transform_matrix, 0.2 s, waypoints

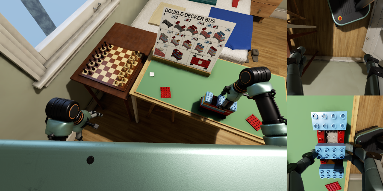R 416 -413 132, 0 -1 -100, -95 31 0, 57, tips 0 -47 145, 12 27 147, -12 26 146. L 258 257 152, 0 0 -100, -93 36 0, 126, tips 0 75 145, 12 -74 147, -12 -74 147. Base. Camera 115 1 772, 46 1 -89, 2 -100 0
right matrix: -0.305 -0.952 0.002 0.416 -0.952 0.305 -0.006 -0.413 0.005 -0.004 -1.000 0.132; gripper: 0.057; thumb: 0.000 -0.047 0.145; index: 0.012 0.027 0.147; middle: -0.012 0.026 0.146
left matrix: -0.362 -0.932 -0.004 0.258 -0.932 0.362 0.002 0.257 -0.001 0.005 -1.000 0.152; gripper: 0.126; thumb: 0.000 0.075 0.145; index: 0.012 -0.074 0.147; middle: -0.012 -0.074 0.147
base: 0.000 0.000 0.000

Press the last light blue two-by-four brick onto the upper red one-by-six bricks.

right matrix: -0.310 -0.951 0.000 0.416 -0.951 0.310 -0.008 -0.413 0.008 -0.003 -1.000 0.122; gripper: 0.043; thumb: 0.000 -0.012 0.138; index: 0.012 0.002 0.138; middle: -0.012 0.002 0.138
left matrix: -0.365 -0.931 0.000 0.258 -0.931 0.365 0.009 0.257 -0.008 0.004 -1.000 0.152
base: 0.000 0.000 -0.001
